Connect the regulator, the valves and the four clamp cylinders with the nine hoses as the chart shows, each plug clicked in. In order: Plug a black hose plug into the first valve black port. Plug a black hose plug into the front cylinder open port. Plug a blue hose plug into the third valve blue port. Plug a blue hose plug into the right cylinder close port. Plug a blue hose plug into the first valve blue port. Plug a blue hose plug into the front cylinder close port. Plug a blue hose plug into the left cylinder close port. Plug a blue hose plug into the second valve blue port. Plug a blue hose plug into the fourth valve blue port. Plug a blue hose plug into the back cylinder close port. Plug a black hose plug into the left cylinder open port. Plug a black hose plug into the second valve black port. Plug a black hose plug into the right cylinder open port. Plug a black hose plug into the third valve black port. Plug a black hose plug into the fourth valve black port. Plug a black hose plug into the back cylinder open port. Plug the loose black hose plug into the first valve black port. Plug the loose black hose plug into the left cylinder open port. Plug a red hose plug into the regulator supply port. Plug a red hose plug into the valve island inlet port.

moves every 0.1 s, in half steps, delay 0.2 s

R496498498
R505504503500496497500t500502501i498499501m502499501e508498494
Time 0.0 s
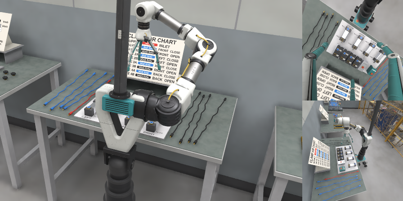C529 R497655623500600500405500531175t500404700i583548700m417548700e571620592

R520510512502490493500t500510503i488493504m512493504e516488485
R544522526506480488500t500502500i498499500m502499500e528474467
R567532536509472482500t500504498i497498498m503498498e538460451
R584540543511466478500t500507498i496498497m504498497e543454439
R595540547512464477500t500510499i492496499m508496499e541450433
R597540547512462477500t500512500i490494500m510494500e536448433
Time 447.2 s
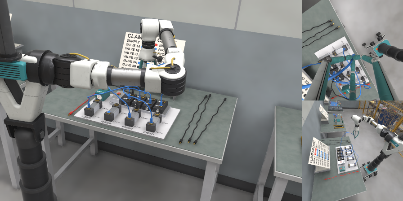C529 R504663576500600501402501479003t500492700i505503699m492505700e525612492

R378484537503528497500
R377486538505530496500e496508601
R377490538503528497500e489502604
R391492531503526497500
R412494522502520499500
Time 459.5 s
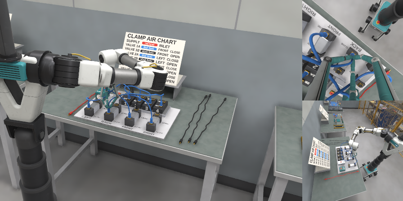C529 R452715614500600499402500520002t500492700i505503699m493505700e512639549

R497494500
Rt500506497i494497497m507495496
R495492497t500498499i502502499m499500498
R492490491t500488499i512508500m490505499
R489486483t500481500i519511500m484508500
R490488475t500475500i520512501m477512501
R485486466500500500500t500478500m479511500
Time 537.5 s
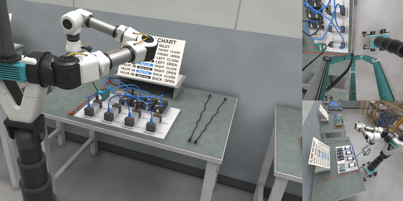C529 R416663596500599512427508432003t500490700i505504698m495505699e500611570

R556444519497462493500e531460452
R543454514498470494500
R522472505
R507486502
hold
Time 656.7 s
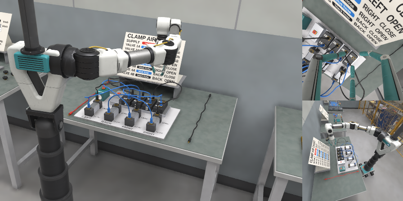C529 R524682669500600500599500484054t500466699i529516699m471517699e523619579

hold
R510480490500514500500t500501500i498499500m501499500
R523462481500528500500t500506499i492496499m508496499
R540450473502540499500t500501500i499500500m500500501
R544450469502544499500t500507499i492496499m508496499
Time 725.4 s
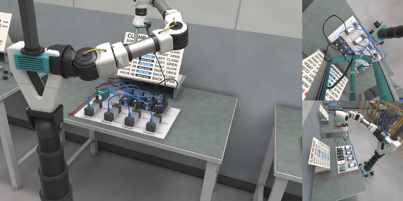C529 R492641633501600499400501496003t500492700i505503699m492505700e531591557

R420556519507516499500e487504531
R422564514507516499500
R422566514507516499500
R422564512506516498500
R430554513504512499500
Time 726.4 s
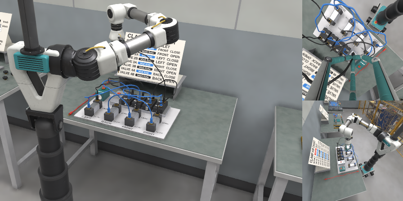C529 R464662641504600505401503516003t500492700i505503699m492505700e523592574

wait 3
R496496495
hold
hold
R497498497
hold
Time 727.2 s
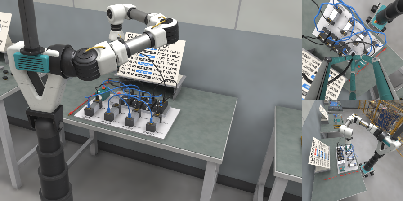C529 R463662641503600505401502517003t500492700i505503699m492505700e523592574

hold
R496510498
R494522499
R490542500
R488556502
R488564502
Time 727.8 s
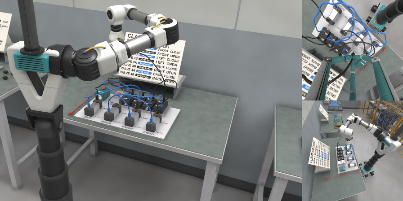C529 R463663641503600505401502517003t500492700i505503699m492505700e523593575

R488566502e501522507
R490566503
R488566502
R488566502502500499500
R490564498503500497500
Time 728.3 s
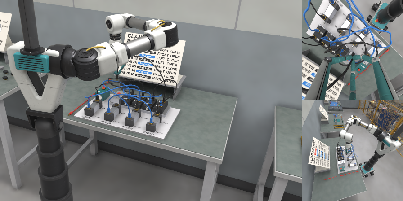C529 R461677642503600505401503517003t500492700i505503699m492505700e523597577

R493560495506500498500
R494556492507500497500
R495554491507500497500
R497552490507500497500
R497550487509500495500
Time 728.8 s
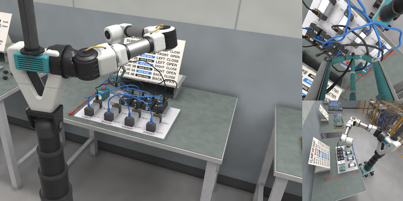C529 R460690642505600507401503517003t500492700i505503699m492505700e522602579

R499550483509500495500e507512492
R499546480511498494500e507512492
R498544478512498493500e507512492
R498536481511498494500e508514491
R499530486509500495500
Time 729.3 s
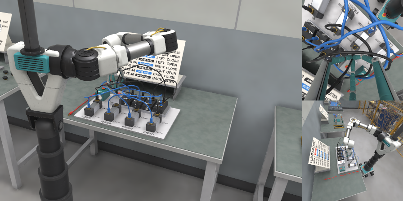C529 R460701640508599513402506517003t500492700i505503699m492505700e523606579

R498518491
hold
R497500497502500499500
hold
hold
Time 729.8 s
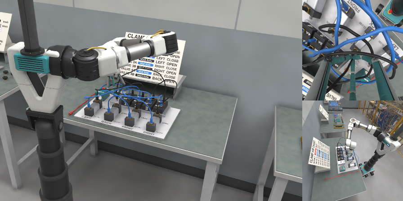C529 R461707638511598519402507517003t500492700i505503699m492505700e523608579

hold
hold
R499504498501500504500
R499510498501500507500
R500516497502500509500
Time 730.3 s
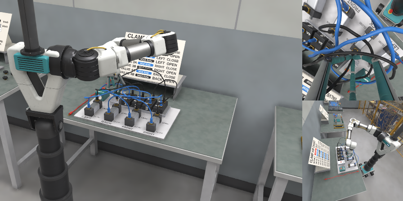C529 R461707638511598519402508517003t500492700i505503699m492505700e523608579

R499516498501500507500
R497514500
R496512498
hold
hold
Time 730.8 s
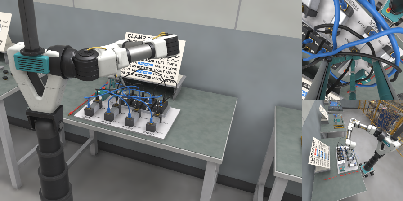C529 R461710638506598520402503517003t500492700i505503699m492505700e525610576

hold
hold
R496500498
R496504498
R496506498
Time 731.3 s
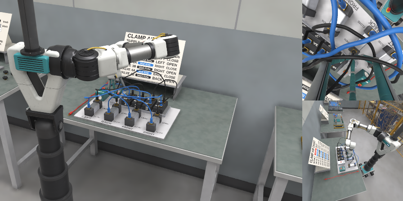C529 R461711638506598519402503517003t500492700i505503699m492505700e525611576

R497508500
R497506500
R497506497
R497506497
R496506498
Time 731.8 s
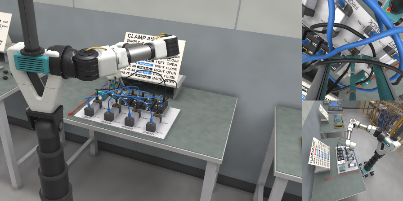C529 R460713638506598519402503517003t500492700i505503699m491505700e525611577

R497508500
R498508501
hold
hold
hold
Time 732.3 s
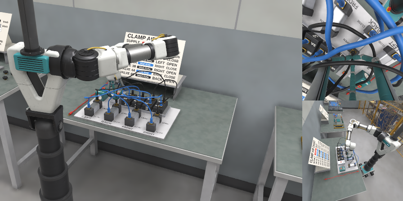C529 R460714638506598520402503517003t500492700i505503699m491505700e525612577

hold
R500504500493500503500
R500504500485500504500
R501504502479500506500
R501502502477500506500
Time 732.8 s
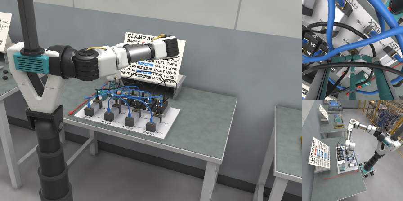C529 R460714638505598518401502517003t500492700i505503699m491505700e525612577

R503504503475500507500
R503504503478500508500e492506512
R501506502484500505500
hold
hold
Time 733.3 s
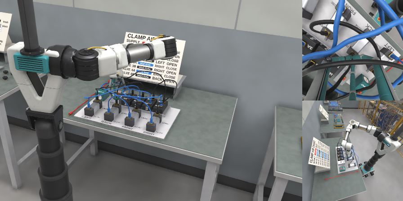C529 R461714638501600504401500517003t500492700i505502699m491505700e523613580

R499504496
hold
hold
R501504494
R499504493
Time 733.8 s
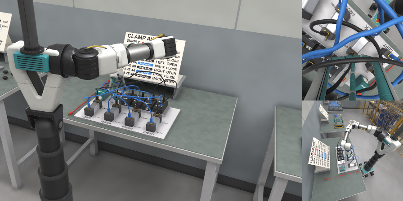C529 R461715638499600500401499517003t500492700i505502699m491505700e522613581

R501508494
R501512494
R500516497
R499518496
hold
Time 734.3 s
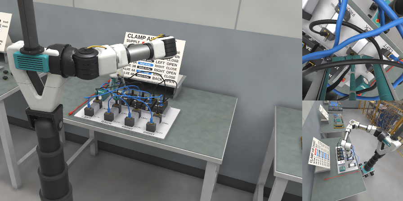C529 R461715637499600500401499517003t500492700i505502699m491505700e523613580

R499514496
hold
hold
hold
hold
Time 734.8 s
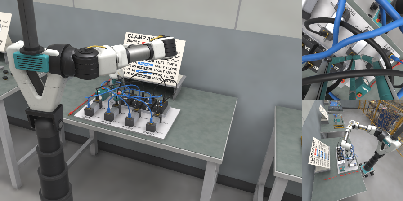C529 R461716637499600500401499517003t500492700i505502699m491506700e523614580

hold
R501512494
R501516494
R501520494
R499522496
R499522496
R499522496
hold
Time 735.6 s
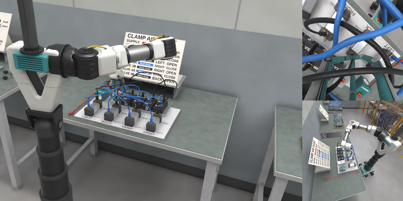C529 R461716637499600501401499517003t500492700i505502699m491506700e523614580

hold
R499516496
R501512494
R501506494
R503502495
R502498496
R502494496
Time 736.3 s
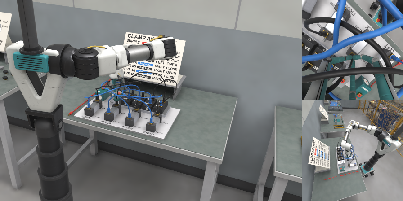C529 R461716637499600501401499517003t500492699i505502698m491505700e523614580

hold
hold
Rt500508497
hold
hold
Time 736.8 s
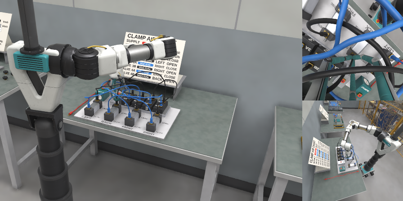C529 R461716637499600500401499517003t500493700i505503699m491506700e523614580

R499500496t500506497i494497497m510493496
R497500497t500503498i497499499m507495497
R497498497t500494500i506504501m498500499
R496492495t500486500i513508501m491505499
R496482495t500481500i517510500m487507499
R493472495t500489500i511506500
R493468498m495502500
R492466499t500501500
